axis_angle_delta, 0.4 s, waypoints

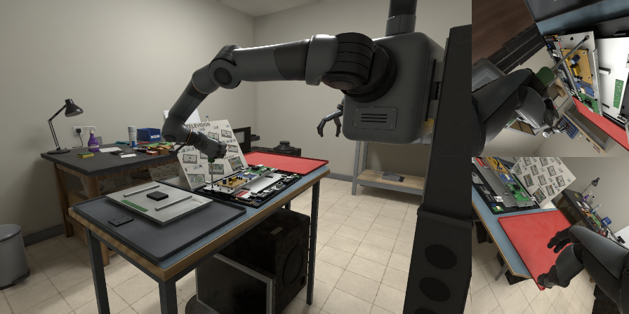R 470 -516 184, 0 0 -100, 84 54 0, 63, tips 16 7 123, 27 86 125, 6 86 125, -16 86 121. L 593 138 171, 15 -97 -21, 92 6 38, 0, tips 23 -35 94, 25 -41 68, 6 -40 66, -13 -37 59. Base. Camera -165 803 370, 70 -68 -22, -70 -72 -1

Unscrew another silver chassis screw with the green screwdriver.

right position: 0.0 0.0 0.0; gripper: 6.2; thumb: 0.0 0.1 0.0; index: 0.0 -0.1 0.0; middle: 0.0 0.1 0.0; ring: 0.0 0.0 0.0
left position: 2.0 0.4 -0.3; rotation: 0.01 0.00 1.00 18.1; thumb: 0.0 -0.1 -0.1; index: 0.0 0.0 -0.2; middle: 0.0 -0.3 -0.5; ring: 0.0 -0.3 0.1
base: 0.0 0.0 0.0
